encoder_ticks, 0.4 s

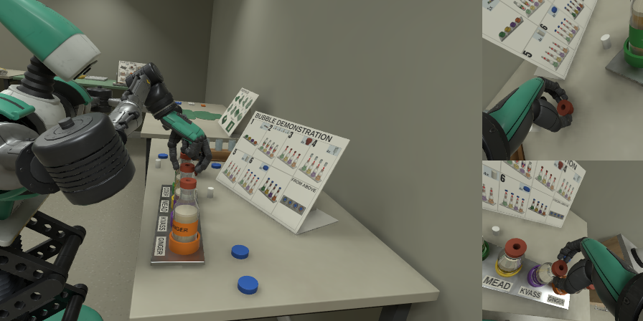R joints 121 48 -76 130 75 -102 87, 457 -107 976, 0 0 -100, 98 -17 0, 37, tips 14 21 124, 25 72 125, 6 73 125, -10 43 56, -22 41 52. L joints 92 83 -76 121 75 -56 22, 523 279 830, 0 0 -100, -94 34 0, 31, tips 15 -23 124, 24 -69 125, 6 -69 125, -10 -40 66, -21 -39 59. Torso joints 129. Base. Camera 385 -835 1231, 26 92 -30, 96 -24 12
3424,2598,1179,3527,2907,882,3038,37,14,21,124,25,72,125,6,73,125,-10,43,56,-22,41,52,3100,2995,1181,3430,2906,1413,2300,31,15,-23,124,24,-69,125,6,-69,125,-10,-40,66,-21,-39,59,129,0,0,2048

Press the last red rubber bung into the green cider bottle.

3466,2694,1226,3512,2972,870,2935,48,15,15,124,24,79,125,6,79,125,-10,39,63,-21,39,57,3098,2994,1180,3430,2904,1414,2300,26,15,-29,123,24,-65,125,6,-67,124,-10,-40,66,-21,-39,60,129,0,0,2048
